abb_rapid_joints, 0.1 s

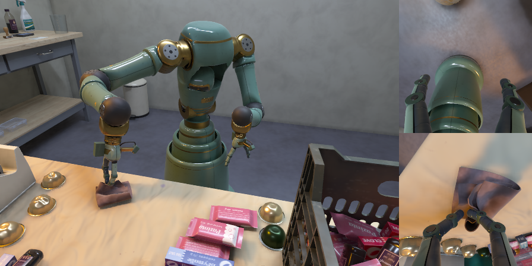R joints 43 79 -30 90 63 -85 -3, 406 -485 764, 17 -28 -94, 98 17 13, 3, tips 0 -7 96, 0 7 97. L joints 39 1 -49 99 23 -115 145, 355 -39 643, 0 0 -100, 0 -100 0, 83, tips 0 50 96, 0 -49 97. Torso joints 200. Camera 932 -548 1165, -75 45 -48, 51 86 1
T_ROB_R: MoveAbsJ [43.2,78.8,-29.7,89.9,62.9,-84.6,-2.8], vmax, fine, tool0;
T_ROB_R: g_MoveTo 3.2;
T_ROB_R: Set_thumb [0.0,-7.3,96.2];
T_ROB_R: Set_index [0.0,6.9,96.7];
T_ROB_L: MoveAbsJ [38.8,0.8,-48.6,98.6,23.4,-115.3,145.5], vmax, fine, tool0;
T_ROB_L: g_MoveTo 83.2;
T_ROB_L: Set_thumb [0.0,49.6,96.4];
T_ROB_L: Set_index [0.0,-49.3,96.7];
Set_torso [200.4];

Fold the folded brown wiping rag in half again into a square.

T_ROB_R: MoveAbsJ [45.2,75.7,-29.8,89.3,58.8,-90.0,8.2], vmax, fine, tool0;
T_ROB_R: Set_thumb [0.0,-6.7,96.2];
T_ROB_R: Set_index [0.0,6.8,96.3];
